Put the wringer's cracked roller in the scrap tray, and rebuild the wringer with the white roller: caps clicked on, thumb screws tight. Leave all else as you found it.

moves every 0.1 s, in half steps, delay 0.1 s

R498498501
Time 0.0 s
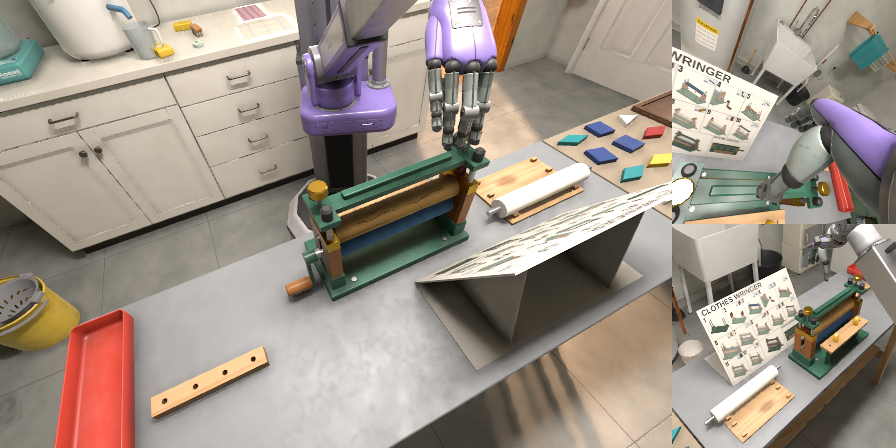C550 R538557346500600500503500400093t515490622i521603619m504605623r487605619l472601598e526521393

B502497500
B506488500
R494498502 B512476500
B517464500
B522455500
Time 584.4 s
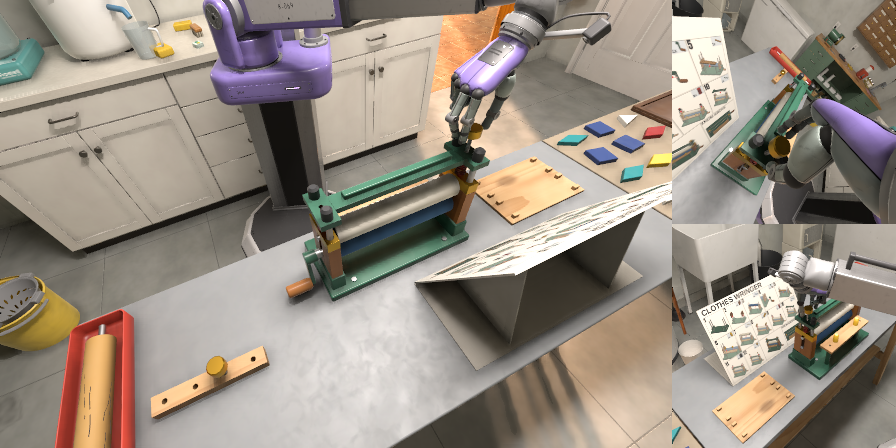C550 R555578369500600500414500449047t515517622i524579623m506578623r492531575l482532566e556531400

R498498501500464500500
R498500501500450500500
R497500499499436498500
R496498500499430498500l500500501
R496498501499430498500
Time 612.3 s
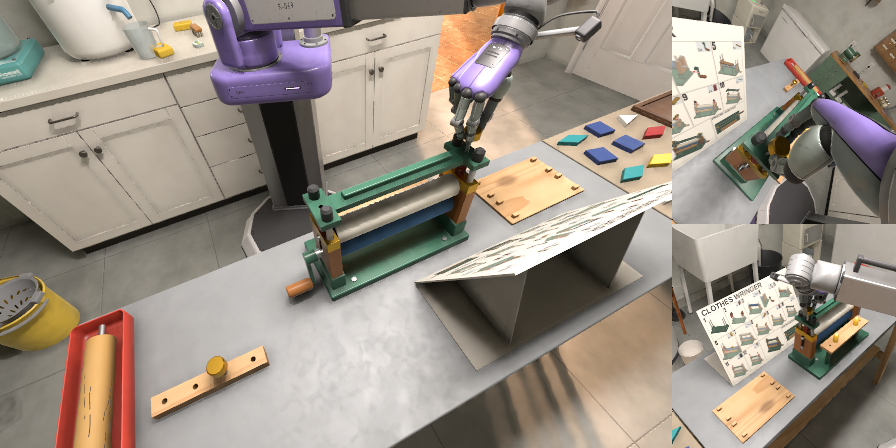C550 R555579369500600500420500441024t516527621i524566623m506566622r492529564l483531556e554532403

R498498501500526500500t503527489
R498500501500516500500t503526490m500486495
R498500501500508500500t503524491i497484496m500488495
Rt503522492i497485496m500488496
Rt503521493m499489496
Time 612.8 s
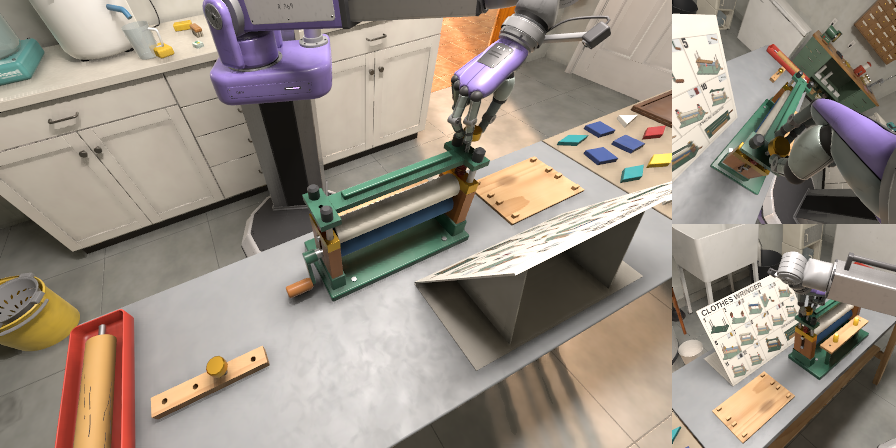C550 R555579369500600500411500455024t515527621i525566623m506566623r492529564l483531556e557532399

Rt503520493i497486496m499490496
Rt501510497i498493498m500495498r500500499
Rt500501500i501500500m501500500r500500501
Rt500499500i501500500m501501500r499500500
Ri500501500r500500499
Rm500501500r500500499
R498498501t500499500i499501500m500501500
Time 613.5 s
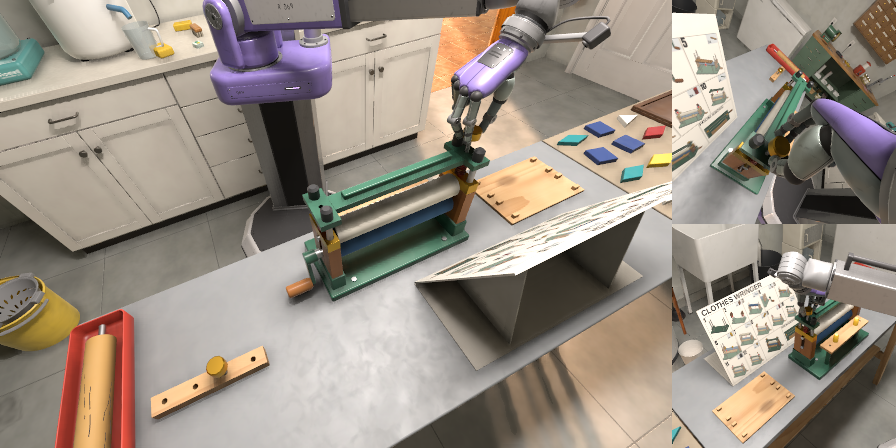C550 R555579369500600500411500455028t515525622i525568623m507568623r492529565l483531556e557532399

Rt500495500i500505500m500505500r500500501
Rt500491500i499510500m500509500r500500503l500500502
Rt500493500m500509500r499501509l500500508
Rm500505500l500499508
Ri500501500r500501506l500501509
Rr500502504
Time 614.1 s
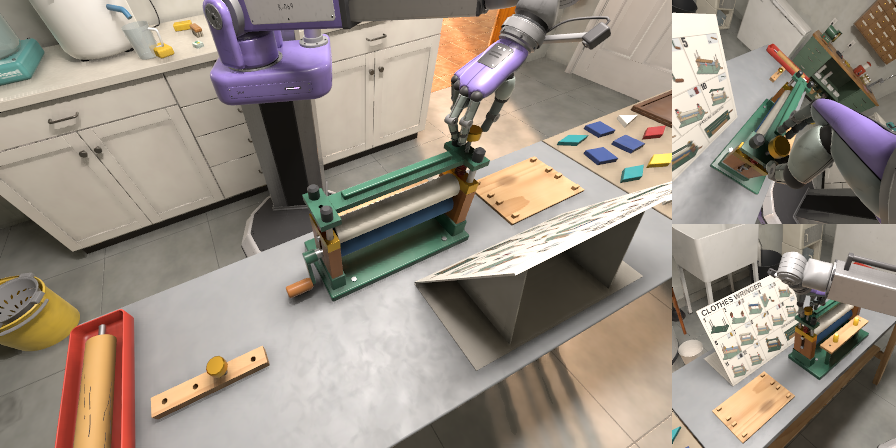C550 R555579369500600500411500455046t515517622i524578623m507578623r491529572l483530563e557532399

R498498501500496500500r500501503l500502504
R498498501500488500500r500501502
R498498501500478500500l500501502
R498498501500470500500l500500502
R496496501502458499500l500500502
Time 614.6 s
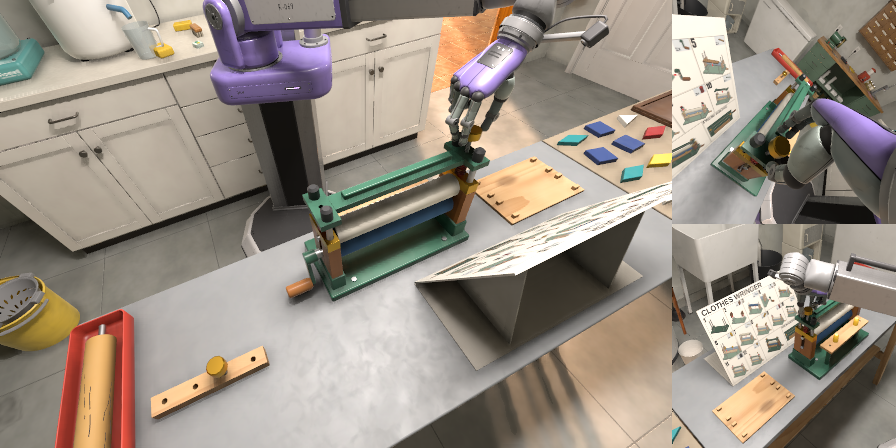C550 R555579369500600500415500448046t515517622i524578623m507578623r492531578l482532569e556532400

R496498501501442497500
R496498501499432498500
R498498501497430499500
R498498501498428501500
R498498501500428500500
